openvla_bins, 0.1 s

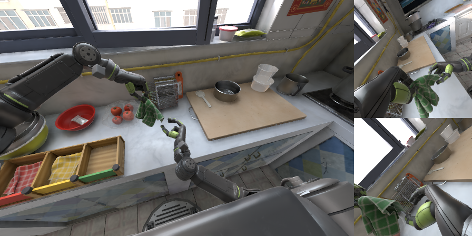R -49 29 563, -76 -43 48, 65 -57 51, 33, tips 15 23 124, 24 71 125, 6 71 125, -10 40 66, -22 39 60. L -145 -76 501, 15 74 65, -87 42 -27, 0, tips 23 -48 121, 17 -60 126, 6 -45 120, -10 -43 56, -22 -42 51. Base. Head -15 48. Camera 600, 0 -67 -74

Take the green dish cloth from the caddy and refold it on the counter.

125 127 131 128 128 128 66 128 127 128 128 127 128 128 128 128 127 128 128 128 128 128 128 128 128 128 128 128 1 128 128 128 128 128 128 128 128 128 128 128 128 128 128 128 128 128 128 128 128
